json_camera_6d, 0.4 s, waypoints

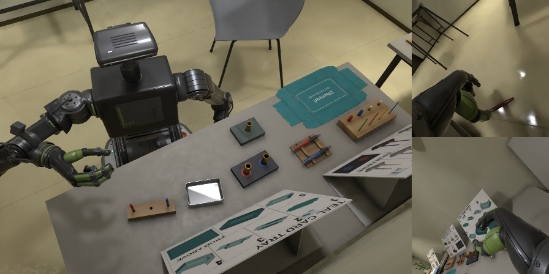R -245 60 756, 96 -22 17, 28 81 -52, 29, tips 15 25 124, 24 68 125, 6 69 125, -10 40 66, -21 39 60. L 113 162 1685, -3 54 84, -52 71 -48, 43, tips 15 -8 124, 15 -87 125, 6 -44 74, -10 -41 66, -21 -39 59. Base. Camera 1640, 3 -54 -84
{"right": {"position": [-0.245, 0.060, 0.756], "rotation": [0.019, -0.545, -0.838, 0.276, 0.808, -0.520], "gripper": 0.029, "thumb": [0.015, 0.025, 0.124], "index": [0.024, 0.068, 0.125], "middle": [0.006, 0.069, 0.125], "ring": [-0.010, 0.040, 0.066], "little": [-0.021, 0.039, 0.060]}, "left": {"position": [0.113, 0.162, 1.685], "rotation": [0.855, 0.449, -0.262, -0.518, 0.709, -0.477], "gripper": 0.043, "thumb": [0.015, -0.008, 0.124], "index": [0.015, -0.087, 0.125], "middle": [0.006, -0.044, 0.074], "ring": [-0.010, -0.041, 0.066], "little": [-0.021, -0.039, 0.059]}, "base": [0.000, 0.000, 0.000]}

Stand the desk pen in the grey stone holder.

{"right": {"position": [-0.245, 0.060, 0.756], "rotation": [0.020, -0.545, -0.838, 0.276, 0.809, -0.519], "gripper": 0.029, "thumb": [0.015, 0.025, 0.124], "index": [0.024, 0.069, 0.125], "middle": [0.006, 0.069, 0.125], "ring": [-0.010, 0.040, 0.066], "little": [-0.021, 0.039, 0.060]}, "left": {"position": [0.106, 0.196, 1.734], "rotation": [0.854, 0.448, -0.263, -0.519, 0.710, -0.476], "gripper": 0.019, "thumb": [0.015, -0.023, 0.124], "index": [0.015, -0.070, 0.125], "middle": [0.007, -0.043, 0.075], "ring": [-0.010, -0.041, 0.066], "little": [-0.021, -0.039, 0.059]}, "base": [0.000, 0.000, -0.001]}
